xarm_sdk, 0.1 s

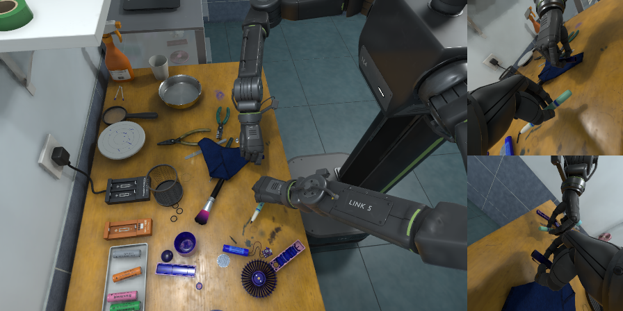R 446 109 45, 3 16 -99, -1 99 16, 5, tips 15 25 91, 16 48 91, 5 37 53, -8 36 47, -18 35 43. L 435 225 53, 6 -10 -99, -80 60 -10, 7, tips 13 -28 104, 20 -47 105, 5 -47 105, -8 -35 47, -18 -35 43. Camera 560 514 721, -7 -53 -84, -99 11 1
right.set_servo_cartesian([446.0, 108.8, 44.8, 171.0, 1.7, -179.6])
right.set_gripper_position(54)
right.move_thumb(14.8, 24.9, 91.2)
right.move_index(15.6, 47.9, 90.7)
right.move_middle(5.4, 37.4, 53.0)
right.move_ring(-8.3, 35.7, 47.1)
right.move_little(-18.4, 35.0, 43.1)
left.set_servo_cartesian([435.0, 224.8, 52.5, -174.1, -2.4, -127.1])
left.set_gripper_position(75)
left.move_thumb(13.0, -27.6, 104.5)
left.move_index(19.8, -47.4, 105.1)
left.move_middle(5.0, -47.3, 105.3)
left.move_ring(-8.0, -35.2, 47.0)
left.move_little(-18.3, -35.1, 42.9)

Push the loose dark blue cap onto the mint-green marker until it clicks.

right.set_servo_cartesian([471.9, 122.5, 67.4, 163.6, 3.0, -179.9])
right.set_gripper_position(0)
right.move_thumb(15.7, 34.8, 85.3)
right.move_index(16.6, 42.8, 88.7)
right.move_middle(5.4, 37.4, 52.9)
right.move_ring(-9.0, 36.4, 46.3)
right.move_little(-18.1, 35.1, 43.2)
left.set_servo_cartesian([426.3, 212.2, 75.8, -169.3, -3.9, -136.9])
left.set_gripper_position(0)
left.move_thumb(14.7, -43.7, 98.8)
left.move_index(18.3, -39.3, 102.1)
left.move_middle(4.4, -39.6, 101.5)
left.move_ring(-8.1, -34.5, 47.6)
left.move_little(-18.1, -35.2, 42.8)
